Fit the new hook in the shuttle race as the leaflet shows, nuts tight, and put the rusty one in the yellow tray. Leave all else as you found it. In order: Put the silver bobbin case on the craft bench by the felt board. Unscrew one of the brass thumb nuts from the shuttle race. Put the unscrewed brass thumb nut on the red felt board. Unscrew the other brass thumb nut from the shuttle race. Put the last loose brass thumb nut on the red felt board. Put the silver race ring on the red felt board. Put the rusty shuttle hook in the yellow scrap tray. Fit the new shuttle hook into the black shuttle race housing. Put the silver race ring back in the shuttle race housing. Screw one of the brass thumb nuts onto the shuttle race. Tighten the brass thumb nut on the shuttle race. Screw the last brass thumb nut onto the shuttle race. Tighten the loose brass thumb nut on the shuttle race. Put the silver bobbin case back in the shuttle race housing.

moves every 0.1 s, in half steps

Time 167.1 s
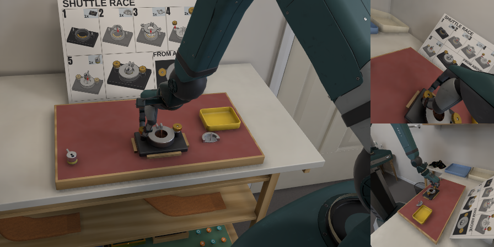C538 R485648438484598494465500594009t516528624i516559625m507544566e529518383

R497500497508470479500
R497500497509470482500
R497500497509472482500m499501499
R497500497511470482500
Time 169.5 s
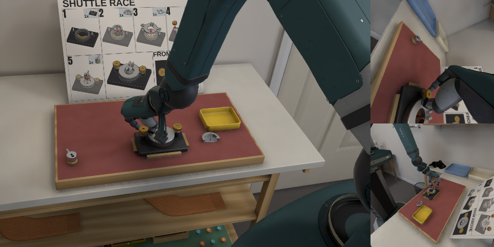C538 R484648437517591538409500540012t517527624i516563626m506545563e525518380

Rt498492500i499511499m500497504
Rt498497500i500508499m500499507
Ri501502500m500500506
Rm500500506
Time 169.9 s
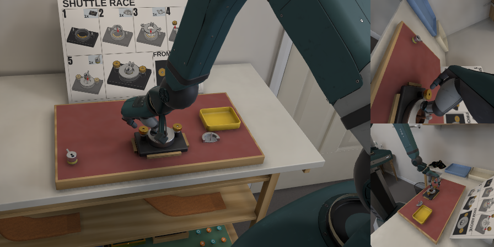C538 R485648437517591538409500540022t515521624i515573625m506543569e525518380

Ri500499501m500500505
hold
hold
hold
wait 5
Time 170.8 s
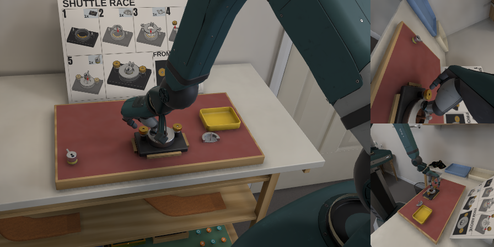C538 R484648437517591538409500540021t515522624i515572626m506543574e525518380

R499500502493508504500
R501498502485518508500
R501498504480526511500
R501498504477530514500
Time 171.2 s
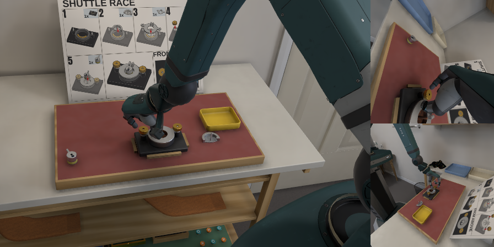C538 R484648437516595529413499550021t515522624i515572626m506543574e526517380

R503498505477534516500
R503498505479536517500
R503498505480536517500
R503500505483532516500
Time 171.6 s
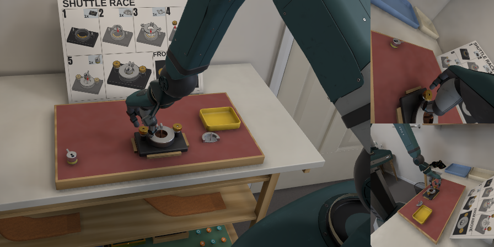C538 R485648437509599510428499570021t515522624i515572626m506543574e527517381

R503500503485528514500
R504500501490524512500
R502498501493514508500
hold
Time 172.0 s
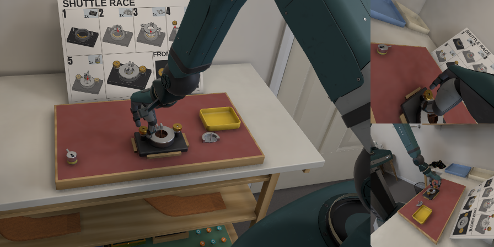C538 R485648437502600501441500581021t515522624i515572626m506543574e528517382

hold
hold
R506500495500500500500t500488501i500512500
R510500488t500476501i500524500
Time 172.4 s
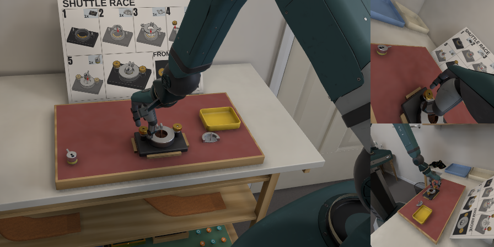C538 R485648437501600501441500581024t515520624i515574626m506543574e528517381

R510500486499502502500
R510500486t500486499i500513499
R510500488499502502500
R510500486
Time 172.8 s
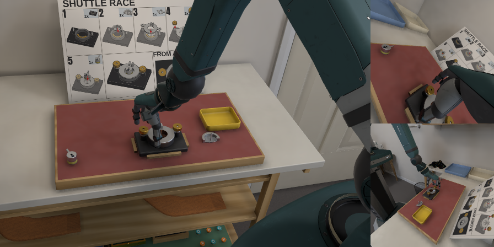C538 R487648434500600501442499582057t515498624i515596625m506543574e528516381

R510500486498502501500
R510500488
hold
R503500497500500500500
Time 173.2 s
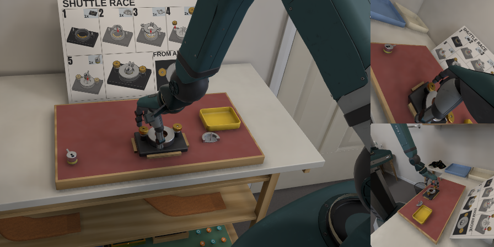C538 R489648432500600500443500582057t515498624i515596625m506543574e529515380

hold
R500500500
R500500500
R503500497
R505500491
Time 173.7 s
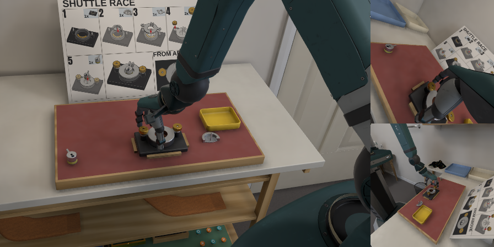C538 R489648431500600500443500582057t515498624i515596625m506543574e529515380

R501500490
R496500491500498500500
R494500492
R495500490500498500500
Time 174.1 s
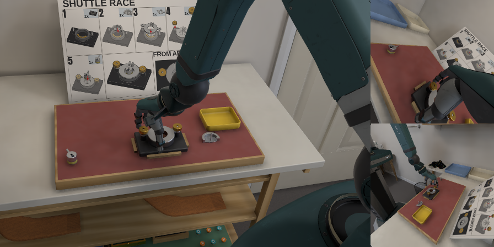C538 R489648429500600500442500582058t515498624i515597625m506543574e529514379

R497500489
R497500489500498500500i500498500
R499500489
R499498489500498500500
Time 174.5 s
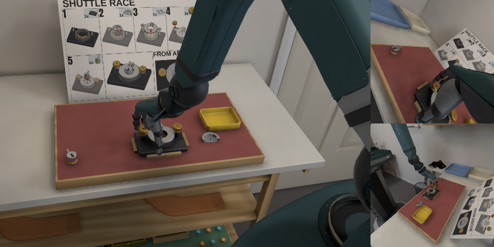C538 R488648427500600500441500581058t515498624i515598625m506543574e528514379

R501498488i500496501
R503500488
R505500489i500496501
R507500492i500495501
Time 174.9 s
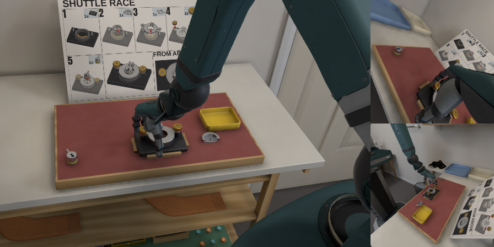C538 R488648425500600500441500581058t515498624i515598625m506543574e528513378

R509500492
R510502493i500495501
R512500493i499495501
R512500495i499495501
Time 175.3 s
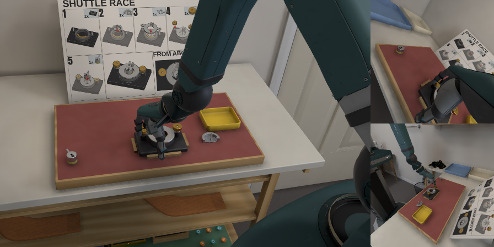C538 R490648423500600500441500581056t515498624i516594626m506543574e528513378

R513498498500502500500
R513500500i498499500
R512500501500502500500i498501499
R513500504500504500500
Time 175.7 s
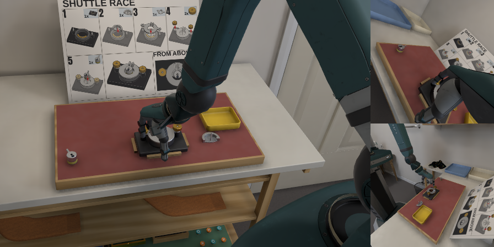C538 R492648423500600500441500581055t515498624i516592626m506543574e529512378

R513498506i497503499
R512498508
R510500507500502500500i499505499
R508500509500504500500i499506499
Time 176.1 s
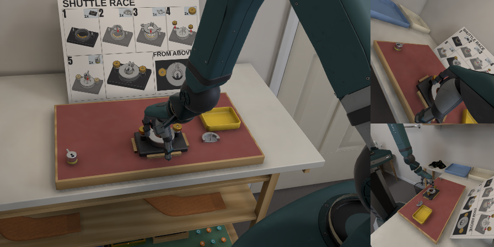C538 R494648423500600500443500582055t515498624i514592626m506543574e530512378

R507500510
R507500512i499507499
R507500512500502500500i500507499
R504500514500504500500i500508498
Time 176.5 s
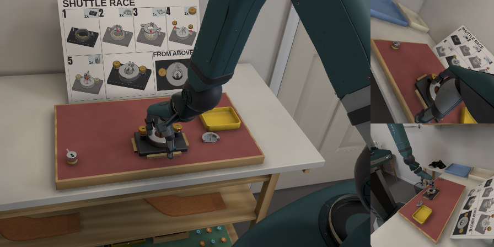C538 R495648425500600500444500583055t515498624i515593626m506543574e531512379

R502500515i500508498
R499500516i500509498
R496500515
R494500513i501508499
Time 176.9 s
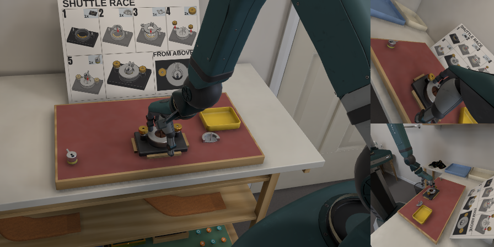C538 R495648428500600500445500584058t515498624i514597625m506543574e531513380

R493498510
R493498510i502504499
R491500508i502500500
R492502506i501498500
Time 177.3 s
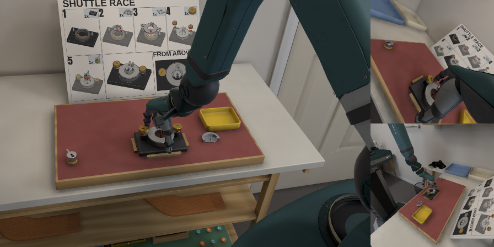C538 R494648429500600500445500584060t515498624i515602624m506543574e531513380

R490500505i501498500
R490500505i501497500
R491500504i500497501
R489500501500498500500i500497501
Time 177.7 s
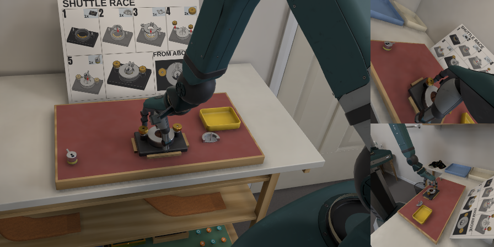C538 R492648431500600500445500583058t515498624i516599625m506543574e530514380

R490500499i500497501
R488500499500498500500i500497501
R488500497500498500500
R488500497
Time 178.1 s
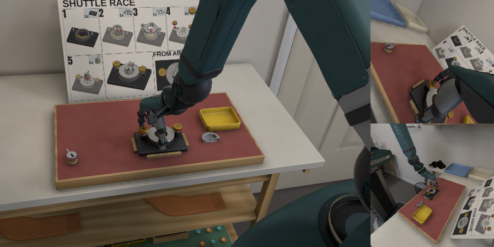C538 R490648430500600500444500583058t515498624i515597625m506543574e529514380

R491500504500498500500i500497500
R490500512
R493498510
Ri500501500
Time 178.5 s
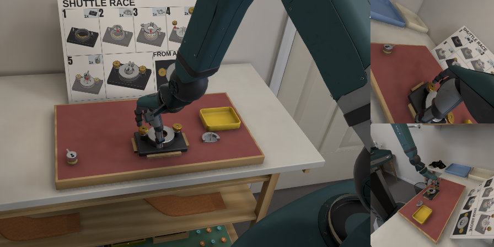C538 R488648432500600500443500582056t515498624i515594625m506543574e529515380

hold
hold
Ri500501500
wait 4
R504500495
R507502490
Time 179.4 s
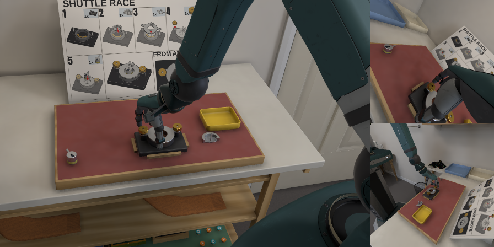C538 R489648432500600500443500582057t515498624i515596625m506543574e529515380

R503500488
R499500489500498500500
R495500490
R495500490500498500500i500499500
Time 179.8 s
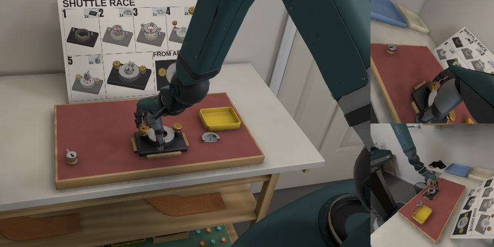C538 R489648429500600500442500582058t515498624i515598625m506543574e529514379

R495500490500498500500i500498500
R497500489
R499500489500498500500i501497500
R500500487i501496501
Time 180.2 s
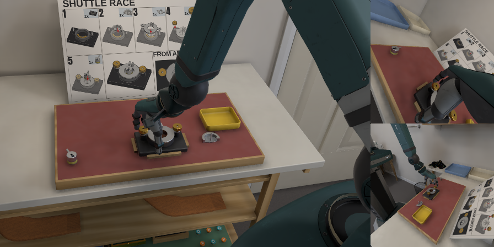C538 R488648428500600500441500581058t515498624i515598625m506543574e528514379

R501500488
R503500488
R507500492i499496501
R507500492
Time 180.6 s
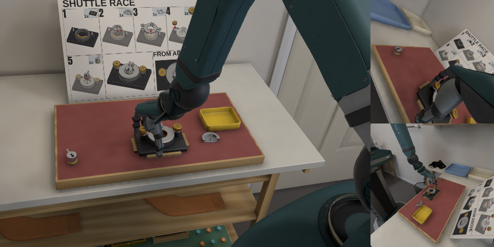C538 R488648425500600500441500581058t515498624i516597625m506543574e528513378

R509500492500500500500i499496501
R510500493
R512500493i498495500
R512498495
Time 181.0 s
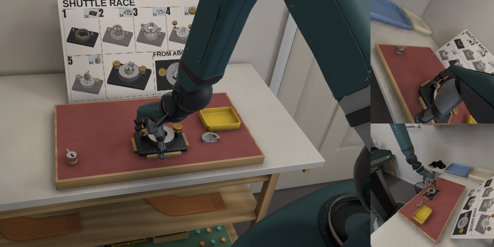C538 R490648424500600500441500581057t515498624i516595626m506543574e528513378

R513498500500502500500i498497500
R512498501i498499500
R514500502500504500500
R515500504i497501500
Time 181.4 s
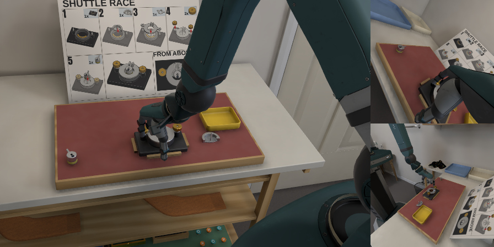C538 R492647423500600500442500581055t515498624i516592626m506543574e529512377

R515500506500504500500
R512500508i497503499
R512500510500504500500i498504499
R510500509
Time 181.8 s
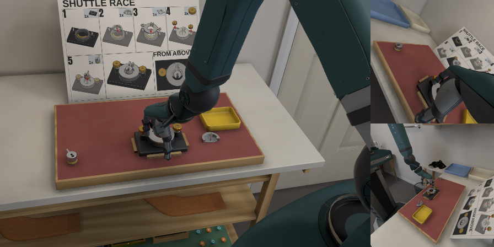C538 R493648424500600500443500582055t515498624i514592626m506543574e530512378

R509500511500504500500i499505499
R507500512i499506499
R506498514
R504498516500502500500i500508498
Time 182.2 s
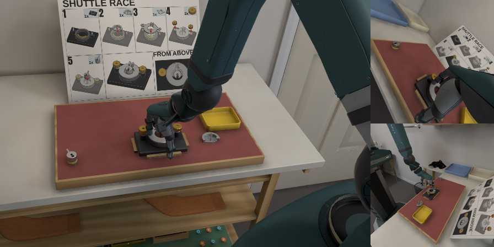C538 R495648425500600500444500583055t515498624i514592626m506543574e531512379

R502500515i500508498
R498500514i501509498
R496498513500502500500i501509498
R494498513
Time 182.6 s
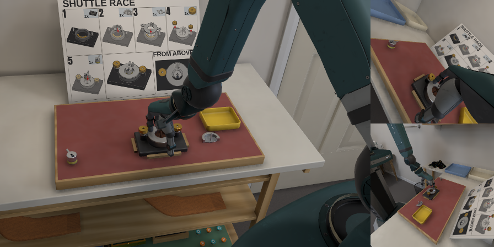C538 R495648427500600500445500584057t515498624i514595625m506543574e531512379

R492500512i502508498
R492500512502500501500i502506499
R491498510
R492498506i502500501
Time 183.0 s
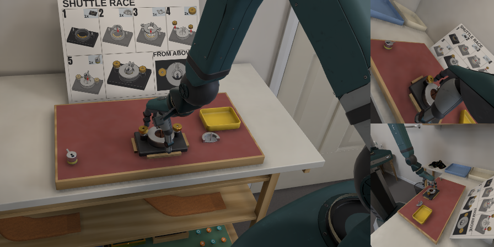C538 R494647430500600500445500584060t515498624i515603624m506543574e531513380

R490500505i500495501
R490500505500498500500i500494501
R491500504i499495501
R491500502i500497501
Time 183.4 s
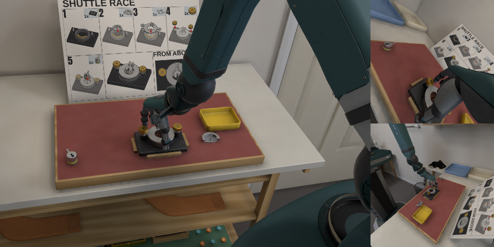C538 R492647431500600500445500583058t515498624i515598625m506543574e530514380

R489500501500498500500
R488500499i500498500
R488500497500498500500i500498500
R491500495500498500500
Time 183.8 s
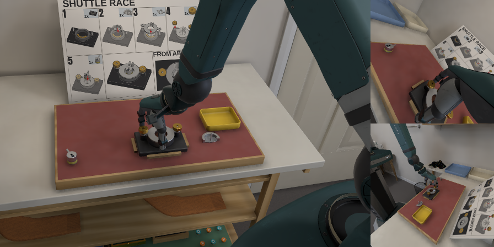C538 R490647431500600500444500583057t515498624i514597625m506543574e530514380

R492500493500498500500i501498501
R492500493500498500500
hold
Ri501497501
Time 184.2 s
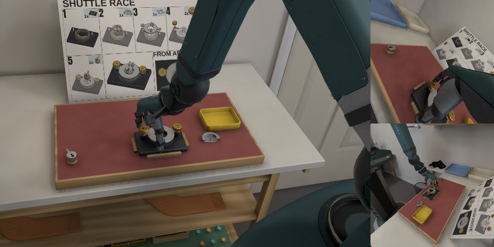C538 R489648430500600500443500582058t515498624i515597626m506543574e529514379

hold
Ri501497500
Ri500496500
R497500495500498500500
R496500493
R496498491500498500500
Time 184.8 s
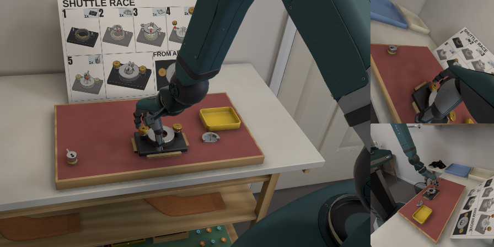C538 R488648429500600500442500582057t515498624i515597625m506543574e528514379

R497498489500498500500
R499500489
R500500487500498500500
R501500488i500496501
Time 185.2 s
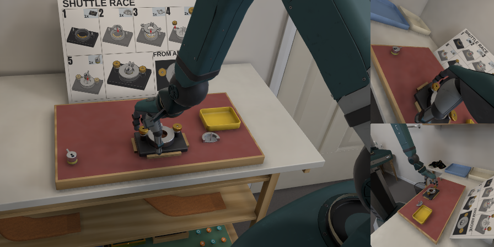C538 R488647427500600500441500581057t515498624i515597625m506543574e528514378

R503500488
R505500491
R507500492i500495501
R507500492
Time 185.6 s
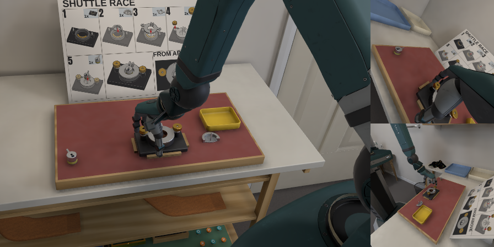C538 R488647425500600500441500581058t515498624i516597625m506543574e528513378

R509500492
R510500493i499495501
R512500493
R514500496
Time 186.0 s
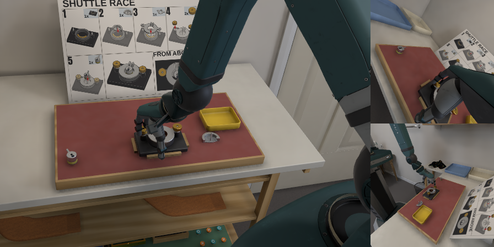C538 R490648423500600500441500581056t515498624i516593626m506543574e528512377

R513498500500502500500i498498500
R514500502
R514500502500504500500i497499500
R515500504i497501499
